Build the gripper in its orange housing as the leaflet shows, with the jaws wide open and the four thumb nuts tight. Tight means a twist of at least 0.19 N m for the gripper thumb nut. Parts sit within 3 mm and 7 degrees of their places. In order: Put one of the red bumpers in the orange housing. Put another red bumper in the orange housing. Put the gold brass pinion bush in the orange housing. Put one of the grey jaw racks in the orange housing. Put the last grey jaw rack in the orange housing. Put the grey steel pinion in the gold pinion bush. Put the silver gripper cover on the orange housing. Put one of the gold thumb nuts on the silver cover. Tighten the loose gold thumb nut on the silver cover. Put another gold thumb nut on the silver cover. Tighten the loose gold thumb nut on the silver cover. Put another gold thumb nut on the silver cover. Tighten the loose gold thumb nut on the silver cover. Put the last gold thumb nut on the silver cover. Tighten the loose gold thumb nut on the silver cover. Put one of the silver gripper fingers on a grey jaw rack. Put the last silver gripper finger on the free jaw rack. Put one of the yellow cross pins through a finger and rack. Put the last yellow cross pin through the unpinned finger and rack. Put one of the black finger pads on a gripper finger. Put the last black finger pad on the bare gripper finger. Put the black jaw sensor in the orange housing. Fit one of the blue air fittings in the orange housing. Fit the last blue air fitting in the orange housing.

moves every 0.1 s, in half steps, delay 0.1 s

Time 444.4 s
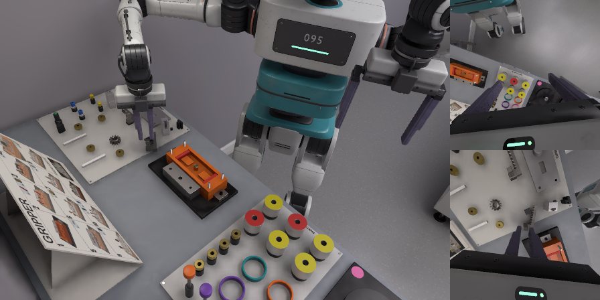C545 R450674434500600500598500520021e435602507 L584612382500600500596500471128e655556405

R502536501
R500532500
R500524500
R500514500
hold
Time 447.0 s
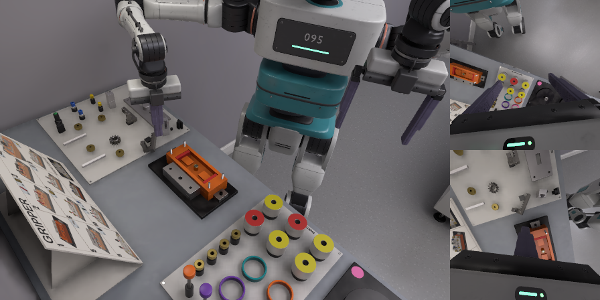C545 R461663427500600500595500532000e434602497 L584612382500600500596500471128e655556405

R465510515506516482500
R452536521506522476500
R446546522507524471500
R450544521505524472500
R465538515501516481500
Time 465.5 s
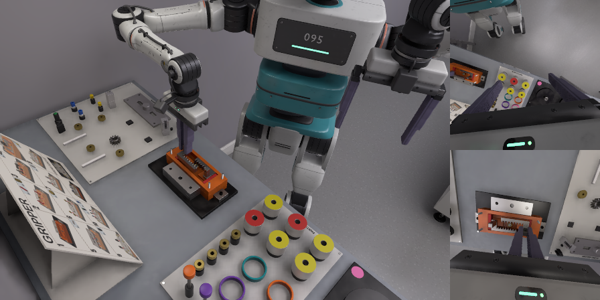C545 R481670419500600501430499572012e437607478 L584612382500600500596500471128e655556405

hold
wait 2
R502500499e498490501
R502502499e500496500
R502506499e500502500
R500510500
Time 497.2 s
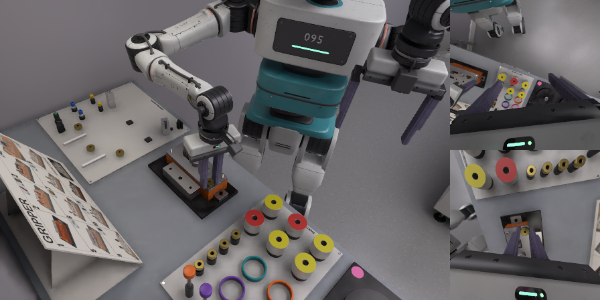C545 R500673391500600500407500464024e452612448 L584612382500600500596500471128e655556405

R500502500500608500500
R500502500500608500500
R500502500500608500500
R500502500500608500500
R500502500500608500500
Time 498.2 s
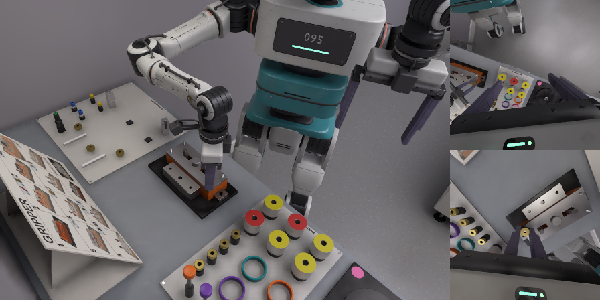C545 R500673391500600500508500600024e453615449 L584612382500600500596500471128e655556405

R500502500500608500500
R500502500500608500500
R500502500500608500500
R500502500500608500500e502506499
R500502500500606500500
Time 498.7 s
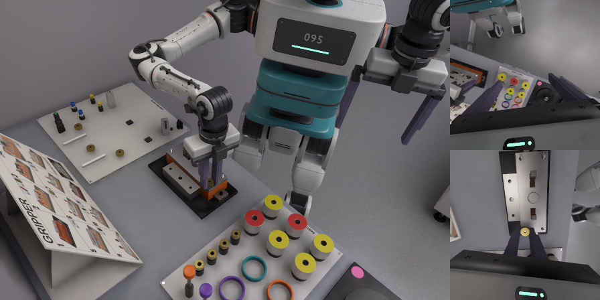C545 R500673391500600500589500545024e454619449 L584612382500600500596500471128e655556405

R500502500500606500500
R500502500500608500500
R500502500500608500500e504506499
R500502500500608500500e498488499
R500502500500608500500
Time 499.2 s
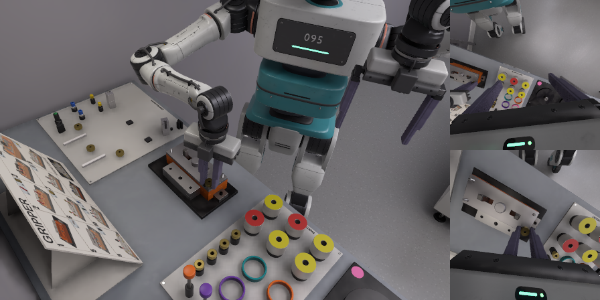C545 R500673391500600500586500448024e455621449 L584612382500600500596500471128e655556405

R500502500500608500500
R500502500500608500500
R500502500500608500500e502510501
R500502500500608500500
R500502500500602500510
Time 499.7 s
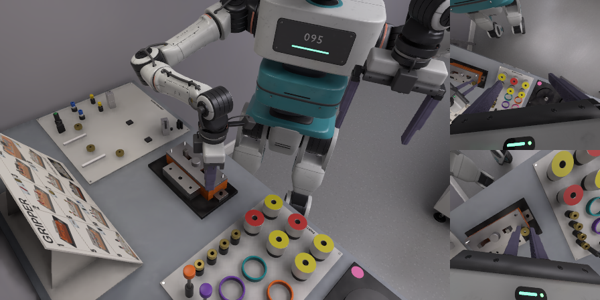C545 R500673391500600500501500400024e455622449 L584612382500600500596500471128e655556405

R500502500500576500508
R500502500500546500500
R500502500500522500500
hold
hold
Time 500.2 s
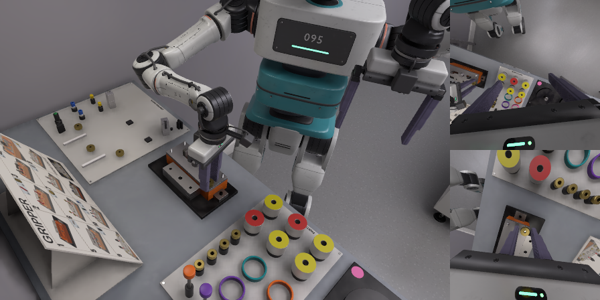C545 R500673391500600500444500417034e456624449 L584612382500600500596500471128e655556405

hold
hold
hold
R500500500500454500500
R500500500500410500500e494484500
R500500500500394500500
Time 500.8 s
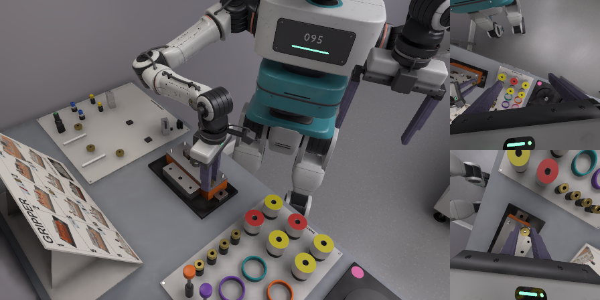C545 R500673391500600500464500407032e456624449 L584612382500600500596500471128e655556405

R499498498500394500500
R500500500500394500500
R500500500500392500500
R500500500500392500500e496484499
R500500500500394500500
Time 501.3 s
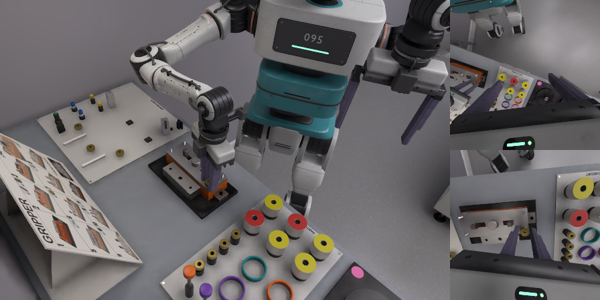C545 R500673391500600500560500420032e455621449 L584612382500600500596500471128e655556405

R500500500500394500500
R500500500500392500500
R500500500500392500500
R500500500500394500500
R500500500500394500500e496482499
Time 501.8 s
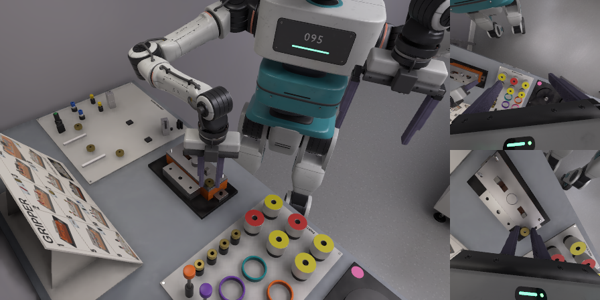C545 R500673391500600499600500508032e454618449 L584612382500600500596500471128e655556405

R500500500500394500500
R500500500501394502500
R500500500500392500500
R500500500500392500500
R500500500500394500500
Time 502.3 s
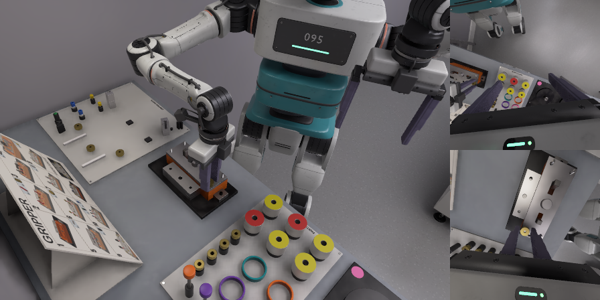C545 R500673391500600500546500589032e453615449 L584612382500600500596500471128e655556405

R500500500500394500500
R500500500500392500500
R500500500500392500500e496488501
R500500500498394501500
R498500501500394500500
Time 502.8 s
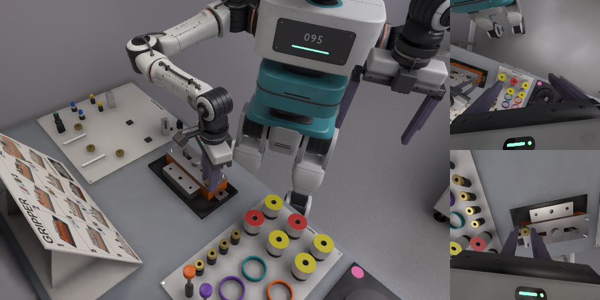C545 R500673391500600500449500586032e453613448 L584612382500600500596500471128e655556405

R500498500500392500500
R500498500500392500500
R500500500500402500500
R500500500500438500500
hold
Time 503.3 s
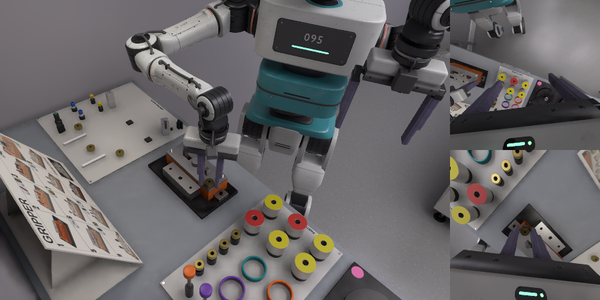C545 R500673391500600500400500510032e452612448 L584612382500600500596500471128e655556405

hold
R500502500499500498469
hold
hold
hold
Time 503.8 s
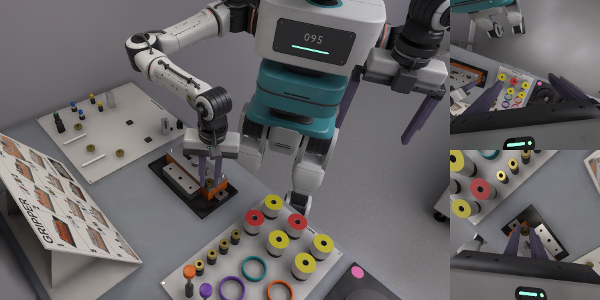C545 R500673391501600500400501505024e452612449 L584612382500600500596500471128e655556405

R500498500501508502500
R500500500500544500500e501496498
R500500500500584500500
R500500500500602500500
R500500500500606500500
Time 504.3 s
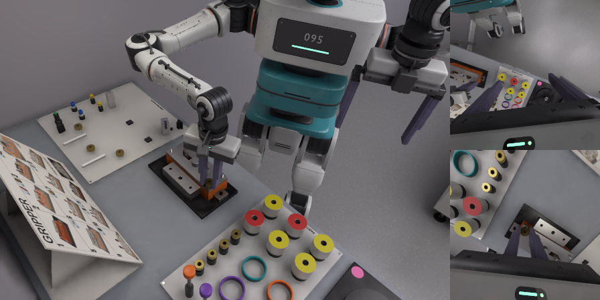C545 R500673391500600500411500546024e452612449 L584612382500600500596500471128e655556405

R500500500500606500500
R500500500500604500500e500500500
R500500500500604500500
R500500500500606500500
R500500500500606500500
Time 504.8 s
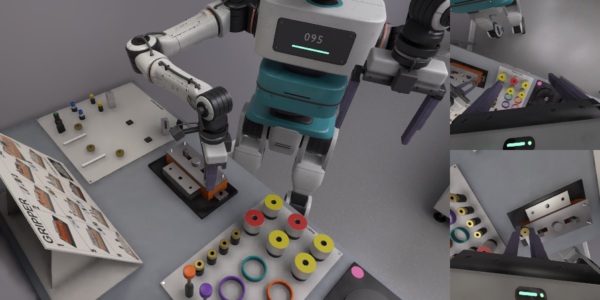C545 R500673391500600500490500599024e452613449 L584612382500600500596500471128e655556405

R500500500500606500500
R500500500500606500500
R500500500500606500500e500502500
R500500500500604500500
R500500500500604500500
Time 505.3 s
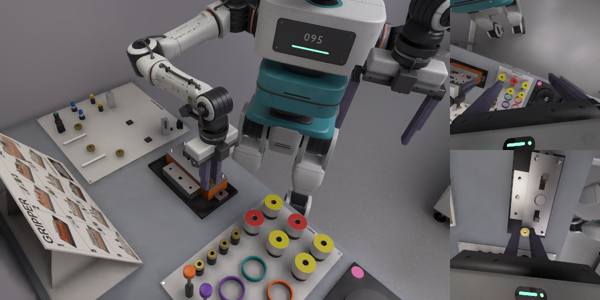C545 R500673391500600500578500562024e453615449 L584612382500600500596500471128e655556405

R500500500500606500500
R500500500500606500500
R500500500500606500500
R500500500500606500500e502504499
R500500500500606500500
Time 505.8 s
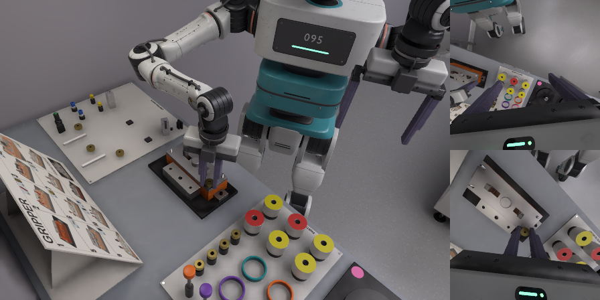C545 R500673391500600500595500468024e454618449 L584612382500600500596500471128e655556405

R500500500500604500500
R500500500500604500500
R500500500500606500500
R500500500500606500500
R500500500500606500500e502506499
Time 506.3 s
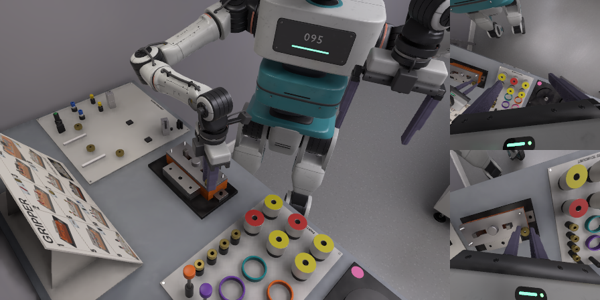C545 R500673391500600500525500403024e455621449 L584612382500600500596500471128e655556405

R500500500500606500500
R500500500500600500510
R500500500500574500508
R500500500500544500500
R500500500500520500500
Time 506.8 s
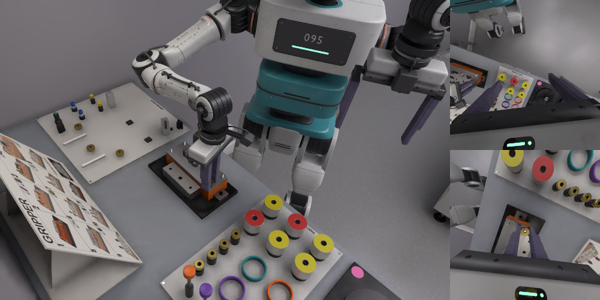C545 R500674391500600500445500416026e456624449 L584612382500600500596500471128e655556405

R500500500500506500500
hold
hold
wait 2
R500500500500454500500
R500500500500410500500
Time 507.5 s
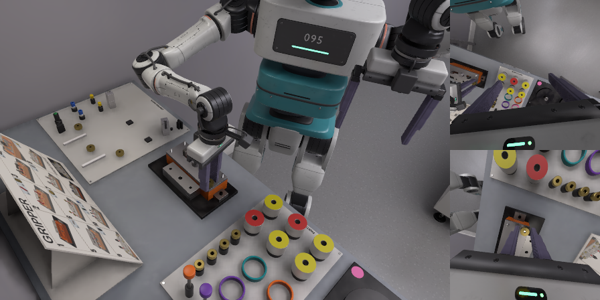C545 R500673391500600500444500417032e456624449 L584612382500600500596500471128e655556405

R500500500500394500500e494482500
R500498500500392500500
R500500500500392500500
R500500500500394500500
R500500500500394500500
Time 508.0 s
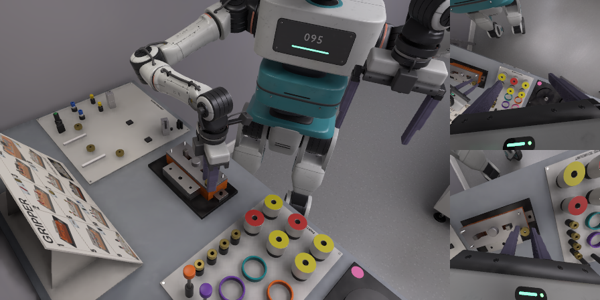C545 R500674391500600500540500408032e455621449 L584612382500600500596500471128e655556405

R500500500500392500500
R500500500500392500500e496484499
R502500499500392500500
R500500500500392500500
R500500500500392500500
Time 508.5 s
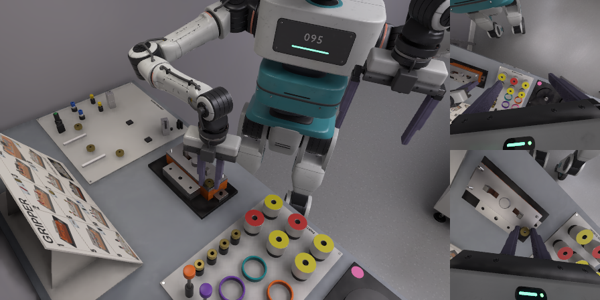C545 R500674391500600500599500485032e454618449 L584612382500600500596500471128e655556405

R500498500500392500500
R500500500500392500500
R500500500500394500500e498486499
R500500500500394500500
R500500500500392500500
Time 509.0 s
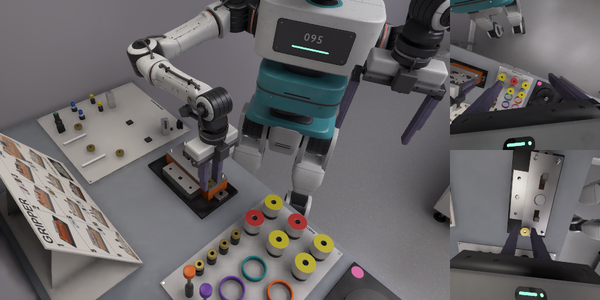C545 R500673391500600500565500576032e453615449 L584612382500600500596500471128e655556405

R500500500500392500500
R500500500498392501500
R500500500498392501500
R498500501500392500500e496486501
R500500500500392500500
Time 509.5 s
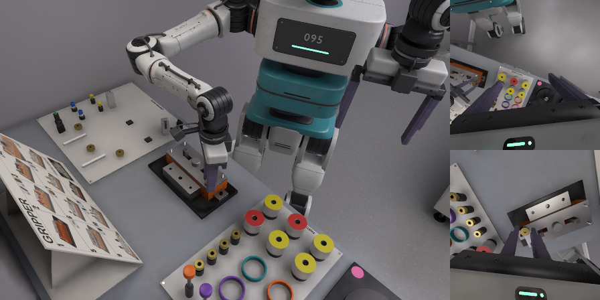C545 R500673391500600500469500595032e453614449 L584612382500600500596500471128e655556405

R500500500500394500500
R500500500500394500500
R500500500500392500500
R500500500500398500500
R500500500500438500500
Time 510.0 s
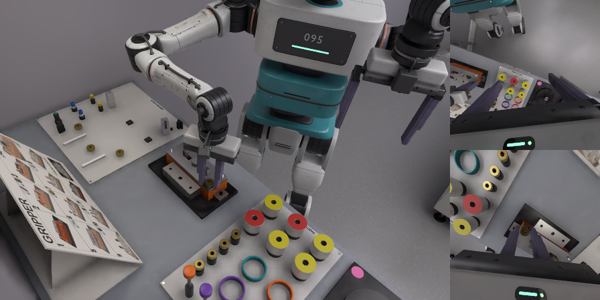C545 R500673391500600500403500524032e452612448 L584612382500600500596500471128e655556405

R500500500500478500500
hold
R500500500500500500469
hold
hold
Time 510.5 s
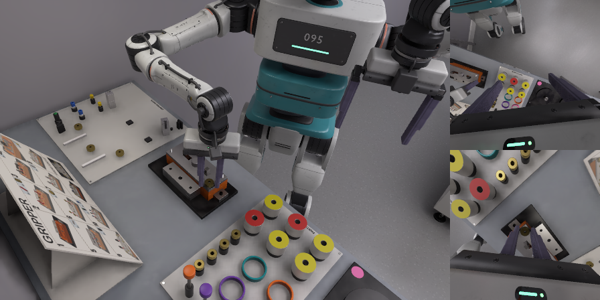C545 R500673391500600500400500506032e452611448 L584612382500600500596500471128e655556405

hold
R500500500500508500500
R500500500500544500500e497496503
R500500500500584500500
R500500500500602500500
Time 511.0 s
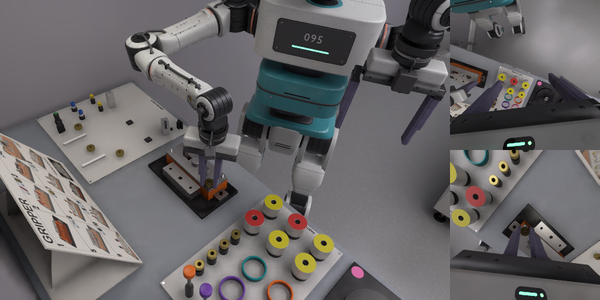C545 R500673391500600500404500528024e452611448 L584612382500600500596500471128e655556405

R500500500500606500500
R500500500500606500500
R500500500500606500500
R500500500500604500500e499502502
R500500500500604500500
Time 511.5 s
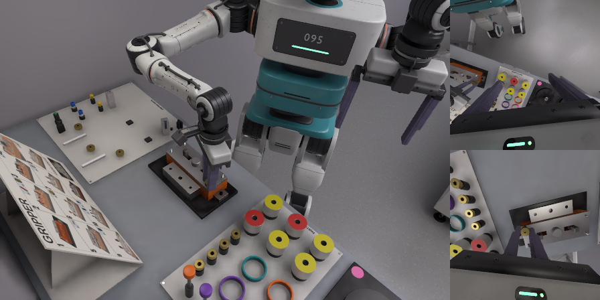C545 R500673391500600500471500596024e453614449 L584612382500600500596500471128e655556405

R500500500500606500500
R500500500500606500500
R500500500500606500500
R500500500500606500500e502504499
R500500500500604500500
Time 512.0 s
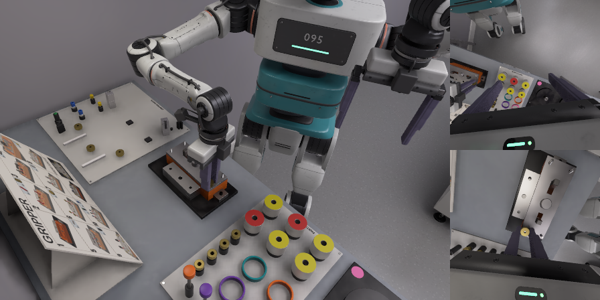C545 R500674391500600500565500576024e453615449 L584612382500600500596500471128e655556405

R500500500500604500500
R500500500500606500500
R500500500500606500500
R500500500500606500500e500502500
R500500500500606500500
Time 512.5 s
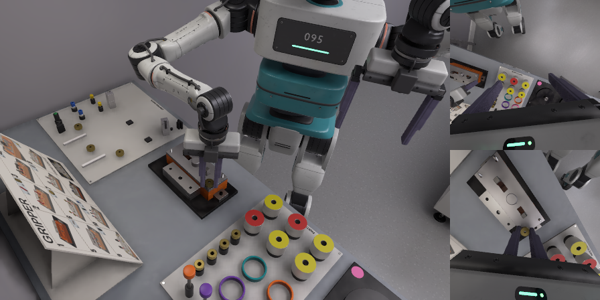C545 R500674391500600500599500487024e454618449 L584612382500600500596500471128e655556405

R500500500500606500500
R500500500500604500500
R500500500500604500500
R500500500500606500500
R500500500500606500500
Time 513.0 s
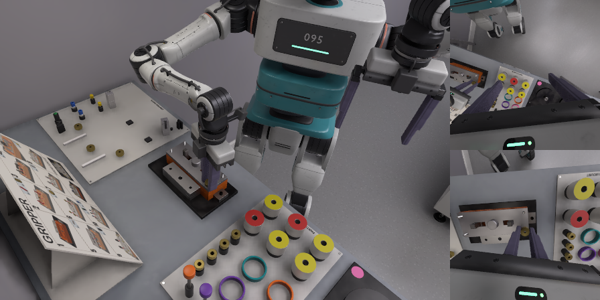C545 R500674391500600500544500410024e454620449 L584612382500600500596500471128e655556405

R500500500500606500500e502506499
R500500500500606500500
R500500500500600500510
R500500500500574500508
R500500500500544500500
